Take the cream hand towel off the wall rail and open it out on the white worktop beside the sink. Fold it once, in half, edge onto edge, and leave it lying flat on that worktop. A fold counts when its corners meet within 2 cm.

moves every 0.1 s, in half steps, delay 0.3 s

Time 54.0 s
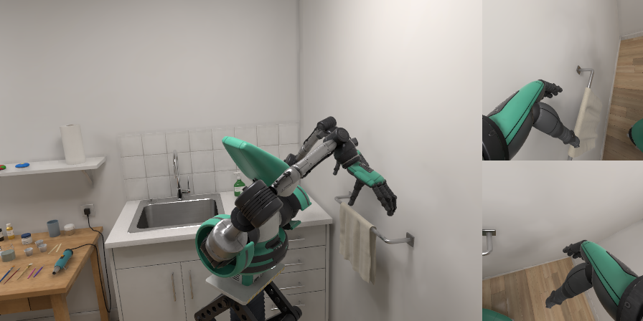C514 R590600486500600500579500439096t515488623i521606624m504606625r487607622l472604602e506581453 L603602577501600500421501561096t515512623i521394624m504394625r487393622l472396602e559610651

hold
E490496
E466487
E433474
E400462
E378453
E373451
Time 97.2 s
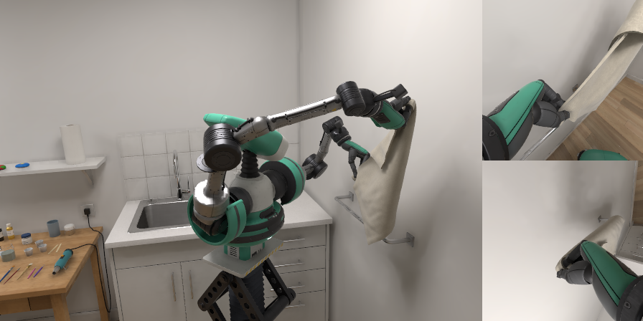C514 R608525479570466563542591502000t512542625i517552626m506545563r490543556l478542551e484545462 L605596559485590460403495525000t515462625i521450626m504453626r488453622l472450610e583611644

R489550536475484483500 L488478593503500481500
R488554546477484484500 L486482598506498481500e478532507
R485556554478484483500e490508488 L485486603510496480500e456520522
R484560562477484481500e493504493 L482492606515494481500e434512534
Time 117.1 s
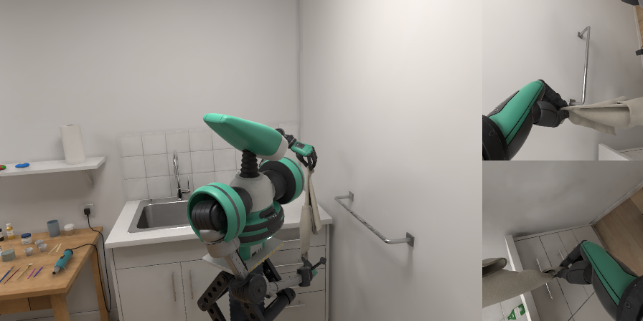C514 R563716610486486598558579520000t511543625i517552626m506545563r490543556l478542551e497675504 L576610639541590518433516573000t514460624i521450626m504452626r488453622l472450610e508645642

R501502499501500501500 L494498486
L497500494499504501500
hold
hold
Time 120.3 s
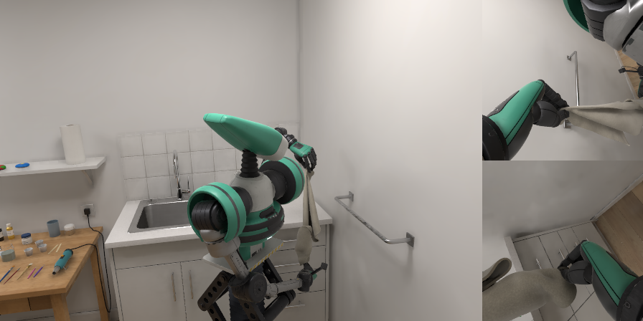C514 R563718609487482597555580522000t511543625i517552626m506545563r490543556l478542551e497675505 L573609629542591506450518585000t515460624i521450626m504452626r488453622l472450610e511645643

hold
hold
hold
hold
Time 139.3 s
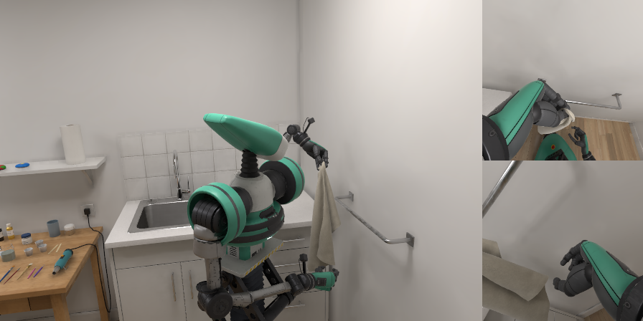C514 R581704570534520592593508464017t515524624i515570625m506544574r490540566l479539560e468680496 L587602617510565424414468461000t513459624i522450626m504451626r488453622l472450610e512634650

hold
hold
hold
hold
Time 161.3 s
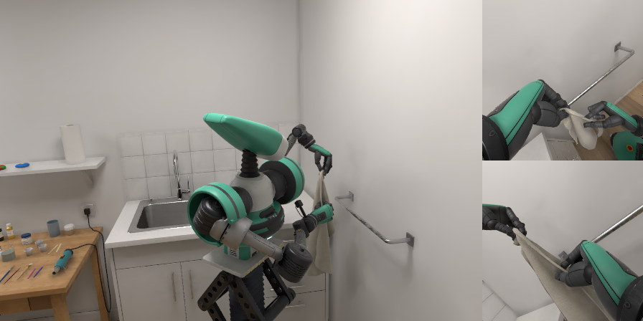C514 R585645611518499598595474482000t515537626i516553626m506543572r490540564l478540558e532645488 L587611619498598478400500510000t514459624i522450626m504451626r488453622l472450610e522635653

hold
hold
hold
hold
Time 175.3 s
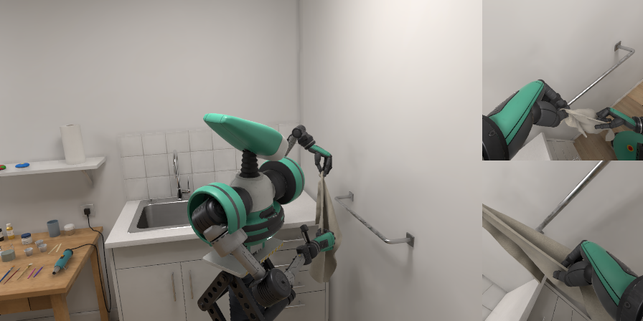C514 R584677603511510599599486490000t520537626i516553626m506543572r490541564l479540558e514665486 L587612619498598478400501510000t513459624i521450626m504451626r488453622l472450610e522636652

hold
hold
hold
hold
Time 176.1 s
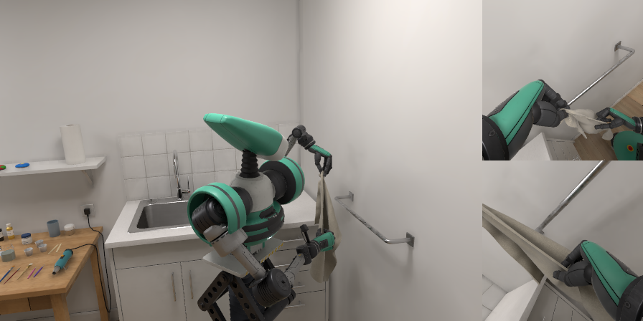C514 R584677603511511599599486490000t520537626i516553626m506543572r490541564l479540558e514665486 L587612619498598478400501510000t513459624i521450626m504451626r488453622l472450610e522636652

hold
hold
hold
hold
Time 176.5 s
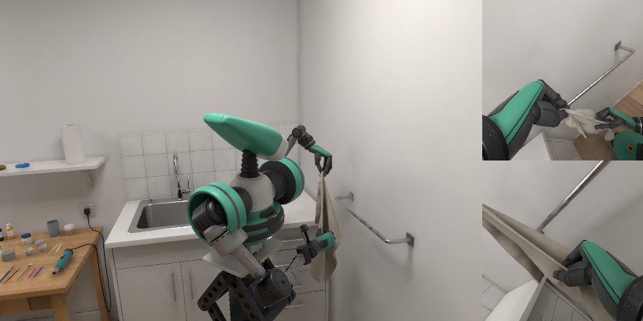C514 R584677604511511599599486490000t520537626i516553626m506543572r490541564l479540558e514665486 L587612619498598478400501510000t513459624i521450626m504451626r488453622l472450610e522636652

hold
hold
hold
hold
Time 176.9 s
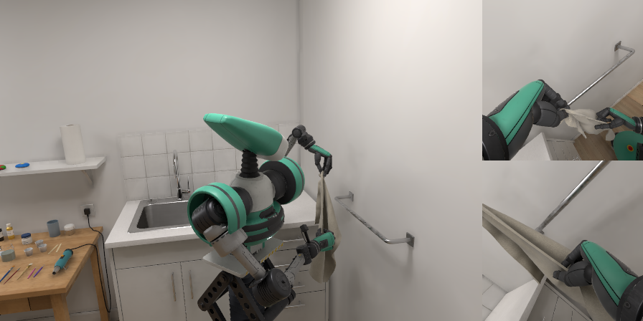C514 R584677604511511599599486490000t520537626i516553626m506543572r490541564l479540558e514665486 L587612619498598478400501510000t513459624i521450626m504451626r488453622l472450610e522636652

hold
hold
hold
hold
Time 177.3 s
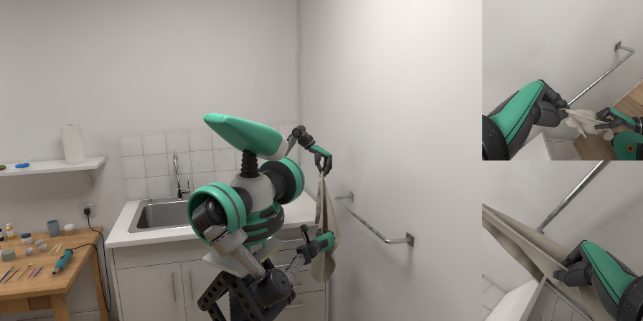C514 R584677604511511599599486490000t520537626i516553626m506543572r490541564l479540558e514665486 L587612619498598478400501510000t513459624i521450626m504451626r488453622l472450610e522636652

hold
hold
hold
hold
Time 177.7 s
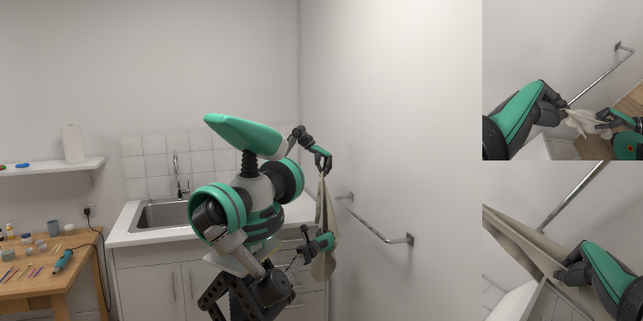C514 R584677604511511599599486490000t520537626i516553626m506543572r490541564l479540558e514665486 L587612619498598478400501510000t513459624i521450626m504451626r488453622l472450610e522636652

hold
hold
R500518494497500503500
R500530492496500507500
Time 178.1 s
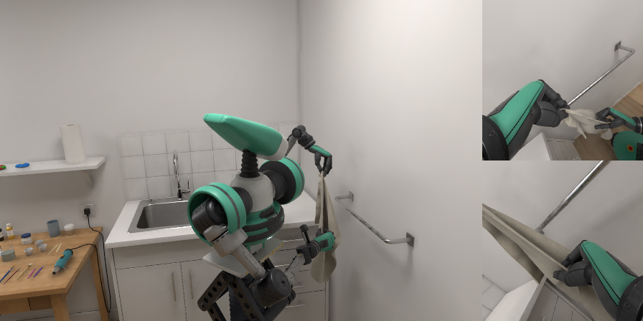C514 R584677604511511599599486490000t520537626i516553626m506543572r490541564l479540558e514665486 L587612619498598478400501510000t513459624i521450626m504451626r488453622l472450610e522636652

R498544487492500512500e512488490
R498550487491500516500e521480486
R498556485491502516500e522480488
R499558483491502516500
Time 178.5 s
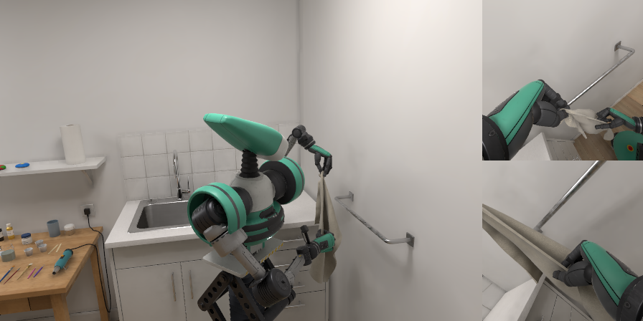C514 R584678603511511599599487490000t521537626i516553626m506543572r490541564l479540558e514665486 L587612619498598478400500510000t513459624i521450626m504451626r488453622l472450610e522636652

R499560483488502516500
R499558483489500517500
R498558485489500517500
R499560483489502517500
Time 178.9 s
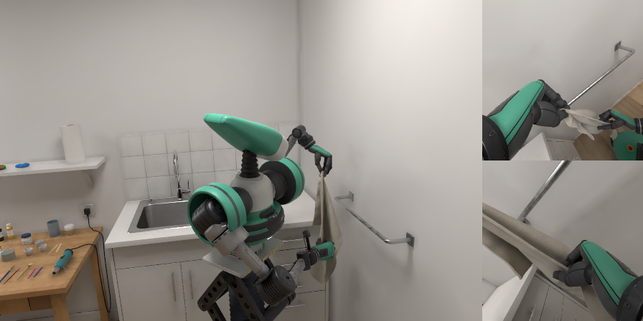C514 R583689600510518598600499490000t521537626i516552626m506543572r490541564l479540558e518661484 L587612619498598478400500510000t513459624i521450626m504451626r488453622l472450610e522636652

R499556486491502516500
R499558483489502515500
R499556483488500516500
R499554483489500517500
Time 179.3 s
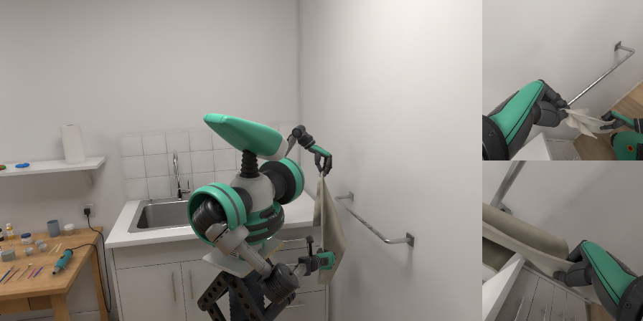C514 R583700598508525596599510489000t520536626i517552626m506543572r490541564l479540558e520659483 L587612619498598478400501510000t513459624i521450626m504451626r488453622l472450610e522636652

R499546486492500515500
R500538489493502510500
R500522494
hold
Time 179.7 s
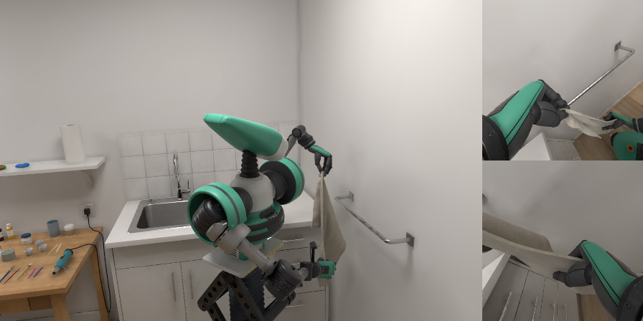C514 R583711595505532595597520488000t520535626i517551626m506543572r490541564l479540558e523656485 L587612619498598478400500510000t513459624i521450626m504451626r488453622l472450610e522636652

hold
hold
hold
hold
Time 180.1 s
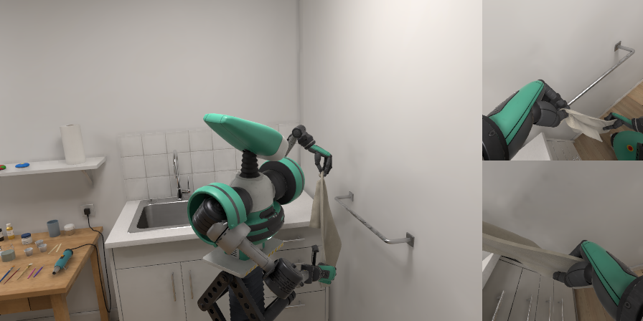C514 R583715594504534594596524487000t519535626i517551625m506543572r490541564l479540558e524656486 L587612619498598478400500510000t513459624i521450626m504451626r488453622l472450610e522636652

hold
hold
hold
hold
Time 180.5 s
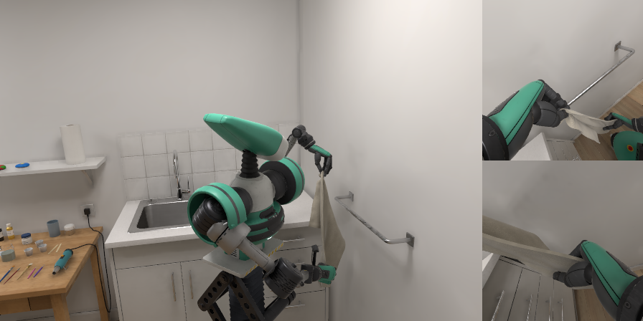C514 R583716594504534594596524487000t519535626i517551625m506543572r490541564l479540558e524656486 L587612619498598478400501510000t513459624i521450626m504451626r488453622l472450610e522636652

hold
hold
hold
hold
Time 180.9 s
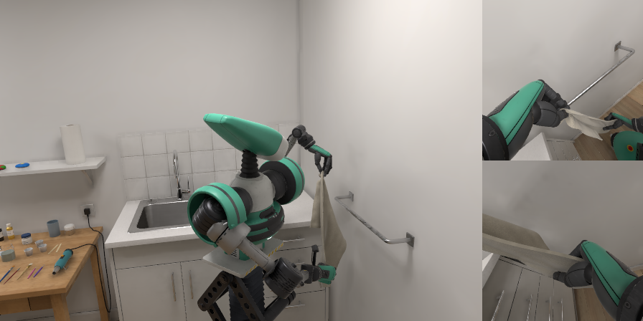C514 R583716594504534594596524487000t519535626i517551625m506543572r490541564l479540558e524656486 L587612619498598478400501510000t513459624i521450626m504451626r488453622l472450610e522636652

hold
hold
hold
hold
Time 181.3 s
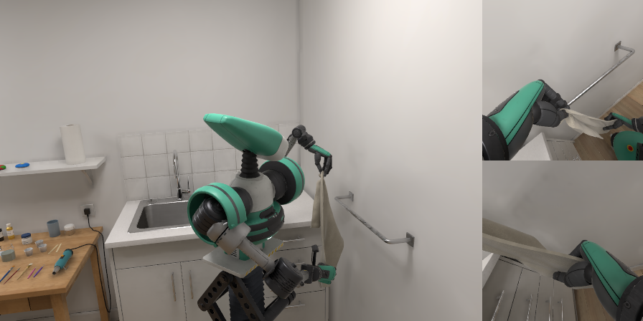C514 R583716594504534594596524487000t519535626i517551625m506543572r490541564l479540558e524656486 L587612619498598478400501510000t513459624i521450626m504451626r488453622l472450610e522636652

hold
hold
hold
hold
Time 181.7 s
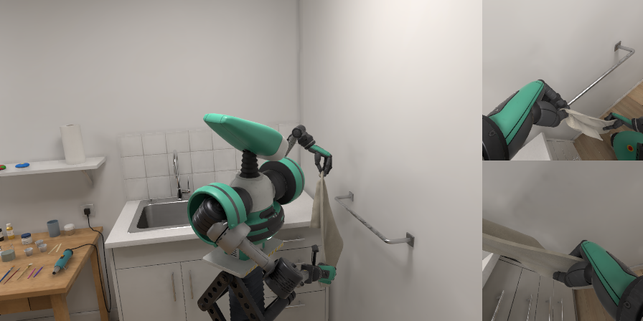C514 R583716594504534594596524487000t519535626i517551625m506543572r490541564l479540558e524656486 L587612619498598478400501510000t513459624i521450626m504451626r488453622l472450610e522636652

hold
hold
hold
hold
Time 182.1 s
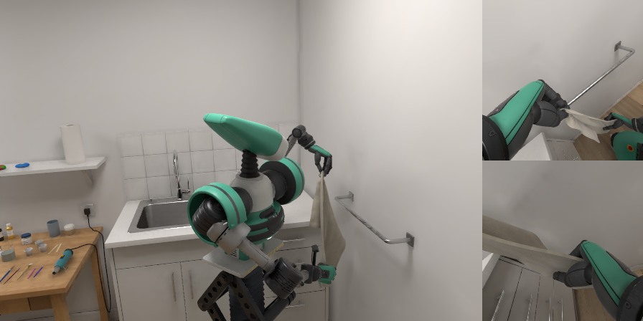C514 R583716594504534594596524487000t519535626i517551625m506543572r490541564l479540558e524656486 L587612619498598478400501510000t513459624i521450626m504451626r488453622l472450610e522636652

hold
hold
hold
hold
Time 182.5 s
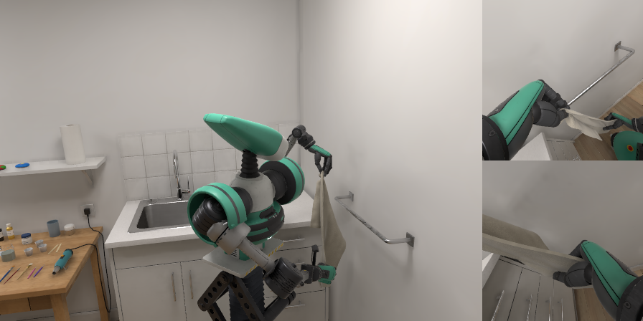C514 R583716594504534594596524487000t519535626i517551625m506543572r490541564l479540558e524656486 L587612619498598478400501510000t513459624i521450626m504451626r488453622l472450610e522636652

hold
hold
hold
hold
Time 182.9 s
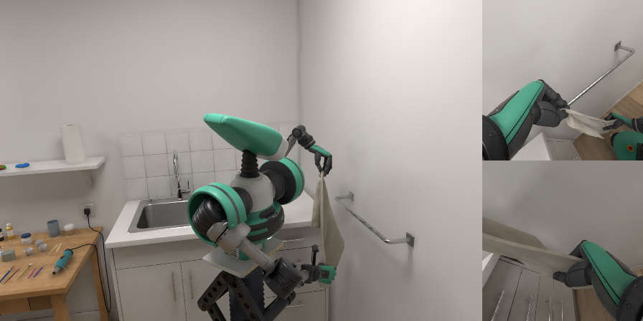C514 R583716594504534594596524487000t519535626i517551625m506543572r490541564l479540558e524656486 L587612619498598478400501510000t513459624i521450626m504451626r488453622l472450610e522636652

hold
hold
hold
hold
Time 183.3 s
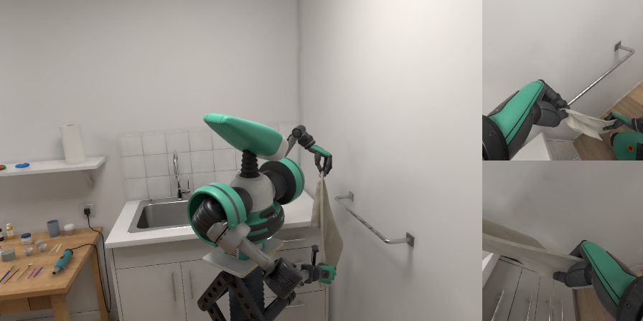C514 R583716594504534594596524487000t519535626i517551625m506543572r490541564l479540558e524656486 L587612619498598478400501510000t513459624i521450626m504451626r488453622l472450610e522636652

hold
hold
hold
hold
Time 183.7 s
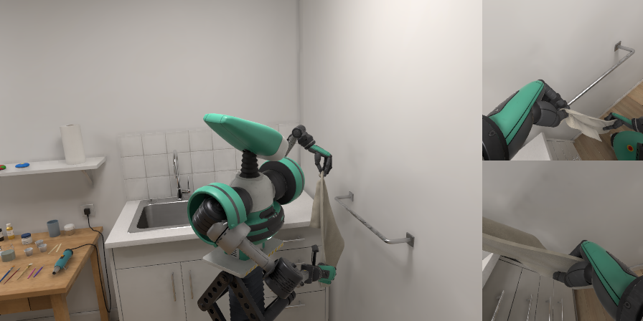C514 R583716594504534594596524487000t519535626i517551625m506543572r490541564l479540558e524656486 L587612619498598478400501510000t513459624i521450626m504451626r488453622l472450610e522636652

hold
hold
hold
hold
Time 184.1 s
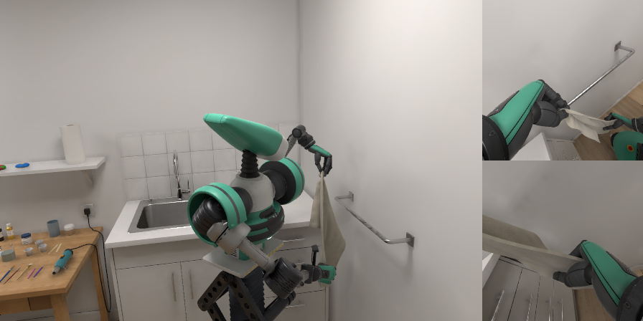C514 R583716594504534594596524487000t519535626i517551625m506543572r490541564l479540558e524656486 L587612619498598478400501510000t513459624i521450626m504451626r488453622l472450610e522636652

hold
hold
R499492504 L498488490
R499476513500498497500 L495482476
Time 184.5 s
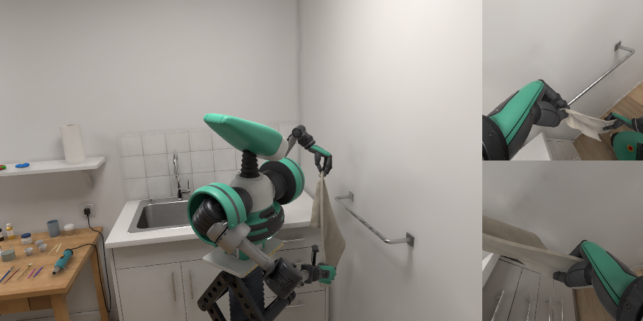C514 R583716594504534594596524487000t519535626i517551625m506543572r490541564l479540558e524656486 L587612619498598478400501510000t513459624i521450626m504451626r488453622l472450610e522636652

R498460523503498494500 L493474464
R498452528504498493500 L492470458
R498454528504498496500 L493474461
R498462523503498497500 L494482471
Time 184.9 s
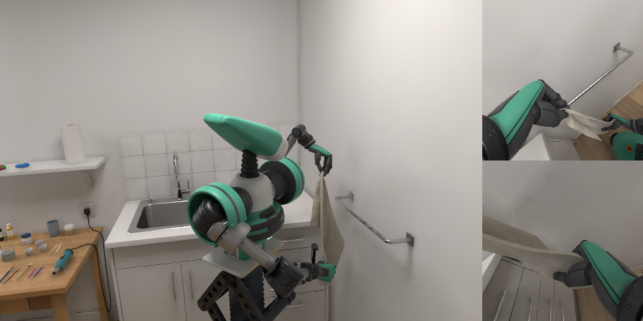C514 R582713595504534594596524487000t519535626i517551625m506543572r490541564l479540558e525654486 L587611616499598478400501510000t513459624i521450626m504451626r488453622l472450610e523634653

R500478511 L496490483
hold
L500498500500500500500
L500498500
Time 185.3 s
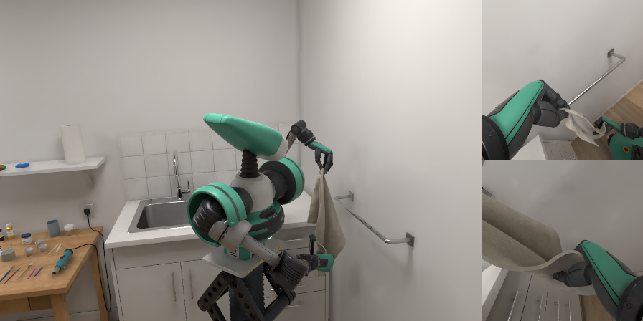C514 R582704601504532595597521489000t519536626i517551625m506543572r490541564l479540558e529650487 L586606608498598478400501510000t513459624i521450626m504451626r488453622l472450610e527629656

hold
Rt497507498i501498500
Rt497504498i500502500m500500501
Rt497498498i499507500m500500502r500499501l500499501
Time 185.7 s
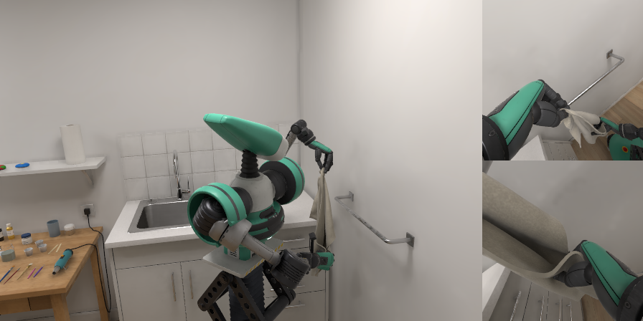C514 R582703601504532595597520489000t518536626i517551626m506543572r490541564l479540558e529649487 L585605608498598478400500510000t513459624i521450626m504451626r488453622l472450610e528628656

Rt497495499i498509500
Rt498494499i499509499r500500501l500500501
Ri499505500
Rt500499500i500502500r500500501
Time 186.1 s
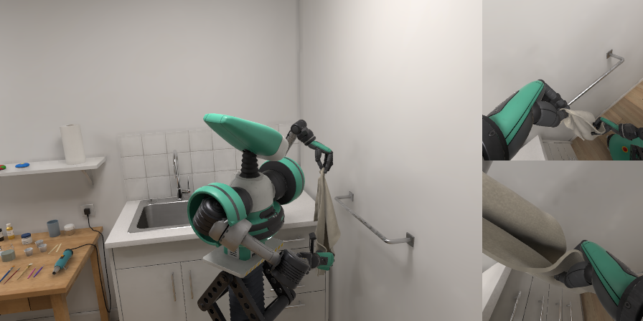C514 R582703601504532595597520489000t517537625i516555626m506543573r490541565l479539558e529649487 L585605608498598478400500510000t513459624i521450626m504451626r488453622l472450610e528628656

hold
hold
hold
hold
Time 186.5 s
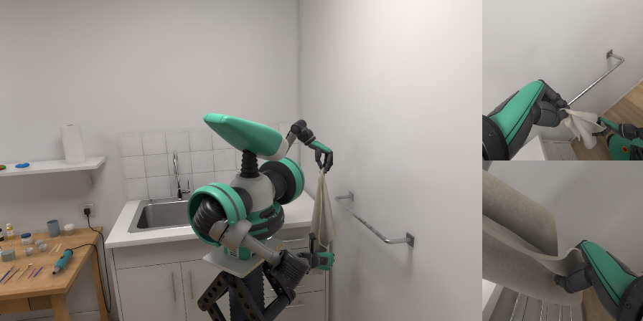C514 R582703601504532595597520489006t515531624i515562625m506544574r490540566l479539559e529649487 L585605608498598478400500510000t513459624i521450626m504451626r488453622l472450610e528628656

hold
hold
hold
hold
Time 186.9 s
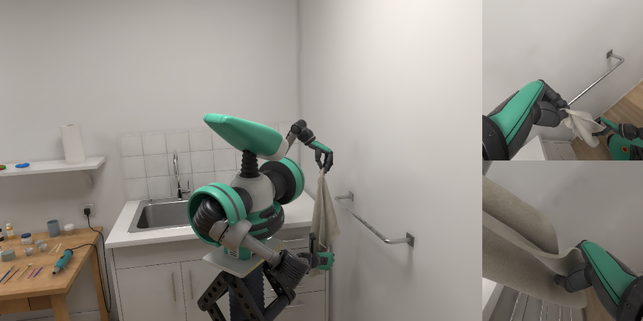C514 R582703601504532595597520489006t515532624i516562625m506544574r490540566l479539559e529649487 L585605608498598478400500510000t513459624i521450626m504451626r488453622l472450610e528628656

hold
R498500493 L500496500
R498502485 L500494500
R499506475 L499490501
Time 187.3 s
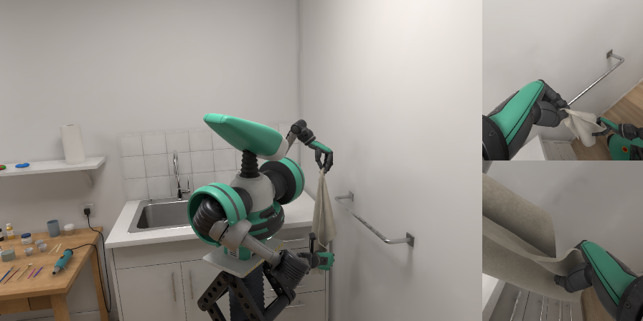C514 R582703601504532595597520489006t515532624i516562625m506544574r490540566l479539559e529649487 L585605608498598478400500510000t513459624i521450626m504451626r488453622l472450610e528628656

R500508467 L499488501
R497508465 L499488501
R497506465 L500488500
R499506466 L501486501
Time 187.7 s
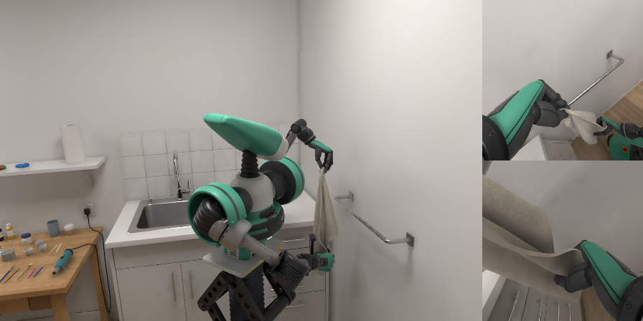C514 R582704598504532595597520489006t515532624i516562625m506544574r490540566l479539559e529650485 L585604608498598478400501510000t513459624i521450626m504451626r488453622l472450610e529627656

R499506466 L500486503
R499508472 L499490501
R499504480e482512484 L500494500e514500502
R498502490e487512491 L500496500e516502501
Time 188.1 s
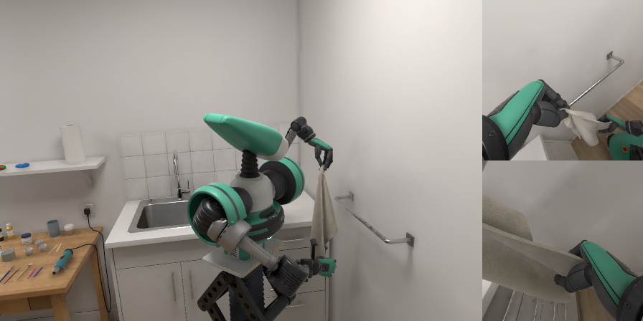C514 R582705591504532595597520489006t515532624i516562625m506544574r490540566l479539559e526650479 L585602608498598478400500510000t513459624i521450626m504451626r488453622l472450610e530625657

Re494506497
hold
hold
hold
